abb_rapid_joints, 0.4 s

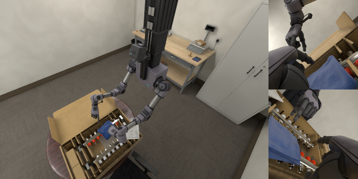R joints 34 -3 79 38 -79 -71, 656 -128 196, 36 11 -93, 30 93 22, 34, tips 19 40 123, 29 135 106, 5 44 74, -11 40 66, -27 38 60. L joints 34 1 72 58 -89 -78, 599 94 167, 14 -36 -92, -9 92 -37, 71, tips 15 12 123, 26 -105 124, 5 -44 74, -11 -40 66, -27 -38 60. Torso joints 496. Base. Camera 717 580 1338, -43 -50 -75, -77 64 1
T_ROB_R: MoveAbsJ [33.7,-2.6,79.2,38.4,-78.6,-71.1], vmax, fine, tool0;
T_ROB_R: g_MoveTo 34.0;
T_ROB_R: Set_thumb [19.1,40.0,122.6];
T_ROB_R: Set_index [29.2,134.6,106.3];
T_ROB_R: Set_middle [5.0,43.6,74.0];
T_ROB_R: Set_ring [-11.3,40.0,65.8];
T_ROB_R: Set_little [-27.1,37.7,59.7];
T_ROB_L: MoveAbsJ [34.0,0.7,71.9,58.0,-89.2,-77.5], vmax, fine, tool0;
T_ROB_L: g_MoveTo 71.3;
T_ROB_L: Set_thumb [15.3,11.9,123.1];
T_ROB_L: Set_index [25.9,-105.3,124.3];
T_ROB_L: Set_middle [5.0,-43.6,74.4];
T_ROB_L: Set_ring [-11.3,-40.0,65.7];
T_ROB_L: Set_little [-27.0,-37.6,59.6];
Set_torso [495.8];
Set_base [0.0,0.0,0.0];

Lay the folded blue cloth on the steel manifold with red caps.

T_ROB_R: Set_thumb [19.2,40.8,122.7];
T_ROB_R: Set_index [29.0,135.1,105.8];
T_ROB_L: MoveAbsJ [33.7,0.7,71.5,58.3,-88.5,-78.4], vmax, fine, tool0;
T_ROB_L: g_MoveTo 54.8;
T_ROB_L: Set_thumb [15.0,1.0,124.4];
T_ROB_L: Set_index [24.5,-89.2,125.9];
T_ROB_L: Set_middle [5.0,-43.5,74.1];
T_ROB_L: Set_ring [-11.2,-39.5,65.6];
T_ROB_L: Set_little [-26.9,-37.7,59.7];
